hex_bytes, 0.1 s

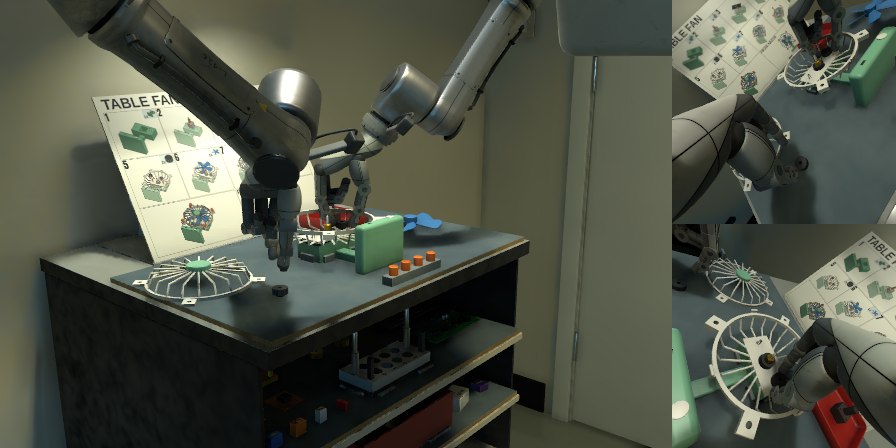R 3 284 1144, 0 100 -1, -100 0 6, 10, tips 15 30 135, 17 66 136, 6 47 80, -11 43 71. L -83 278 925, 0 100 0, 38 0 -92, 19, tips 14 -26 134, 16 -75 135, 7 -46 80, -11 -44 71. Camera 346, 0 25 97, 100 2 0

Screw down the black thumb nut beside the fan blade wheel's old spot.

7FF7FF8007FE800AA1FFF80C8547F280E7AA7F58027FF7E48007FE7E9801800800800800800D1D800800800800800800800800800800800800
